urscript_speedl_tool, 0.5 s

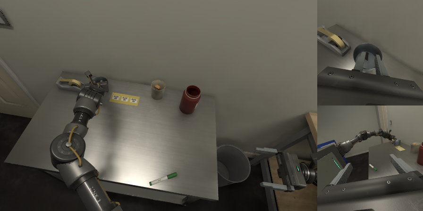R 406 603 169, -99 7 15, 15 4 99, 110. L -281 772 657, -21 55 81, 97 -1 25, 29. Camera 876, 6 83 56, 100 -8 0

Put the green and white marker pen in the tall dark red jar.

speedl(in_tool([0.000, 0.000, 0.000, 0.00, 0.00, 0.00]), a=5) # right
rq_move(0) # right
speedl(in_tool([-0.023, 0.014, -0.164, -0.01, -0.01, 0.00]), a=5) # left
rq_move(80) # left
